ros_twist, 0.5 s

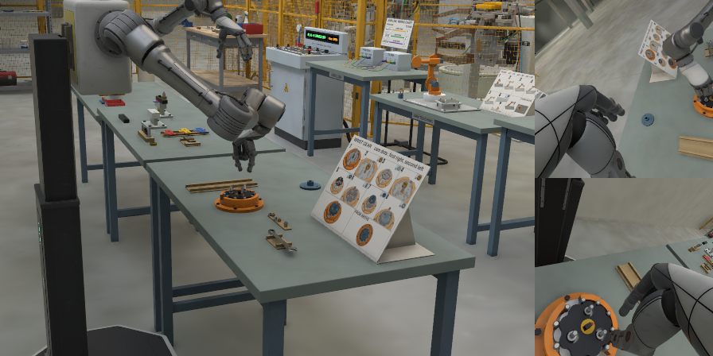R 494 -125 127, 1 -7 -100, -49 87 -6, 11, tips 15 31 134, 17 70 136, 7 47 80, -11 43 71. L 568 211 467, 0 0 -100, -64 77 0, 104, tips 9 10 133, 25 -112 135, 6 -113 135, -11 -113 131. Base. Camera -314 -2210 743, 38 88 -28, 92 -39 2

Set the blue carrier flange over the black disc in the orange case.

right_twist: {linear: {x: 0.000, y: 0.003, z: 0.002}, angular: {x: 0.00, y: 0.00, z: 0.00}}
right_gripper: {position: 0.010}
right_thumb: {thumb_x: 0.000, thumb_y: 0.000, thumb_z: 0.000}
right_index: {index_x: 0.000, index_y: 0.000, index_z: 0.000}
right_middle: {middle_x: 0.000, middle_y: 0.000, middle_z: 0.000}
right_ring: {ring_x: 0.000, ring_y: 0.000, ring_z: 0.000}
left_twist: {linear: {x: 0.001, y: 0.004, z: -0.001}, angular: {x: 0.00, y: 0.00, z: 0.00}}
left_gripper: {position: 0.104}
left_thumb: {thumb_x: 0.000, thumb_y: 0.000, thumb_z: 0.000}
left_index: {index_x: 0.000, index_y: 0.000, index_z: 0.000}
left_middle: {middle_x: 0.000, middle_y: 0.000, middle_z: 0.000}
left_ring: {ring_x: 0.000, ring_y: 0.000, ring_z: 0.000}
cmd_vel: {linear: {x: -0.001, y: -0.017}, angular: {z: 0.046}}
